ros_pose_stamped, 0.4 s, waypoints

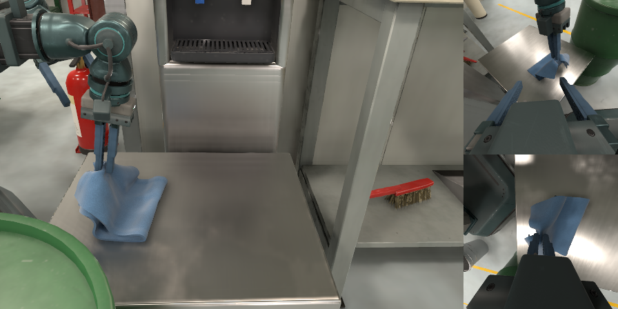R 322 -423 536, -14 14 -98, 69 -69 -20, 8. L 381 -274 616, 0 -77 -64, -100 0 0, 80. Camera 56 -971 909, 64 57 -52, 68 -74 3
right_pose: {position: {x: 0.3217, y: -0.4227, z: 0.5359}, orientation: {x: -0.919, y: -0.380, z: 0.040, w: 0.094}}
right_gripper: {position: 0.0080}
left_pose: {position: {x: 0.3812, y: -0.2741, z: 0.6160}, orientation: {x: 0.641, y: -0.641, z: 0.300, w: 0.297}}
left_gripper: {position: 0.0800}

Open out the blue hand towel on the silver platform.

right_pose: {position: {x: 0.3055, y: -0.4068, z: 0.5408}, orientation: {x: -0.915, y: -0.378, z: 0.054, w: 0.133}}
right_gripper: {position: 0.0074}
left_pose: {position: {x: 0.3812, y: -0.2742, z: 0.6161}, orientation: {x: 0.641, y: -0.641, z: 0.299, w: 0.297}}
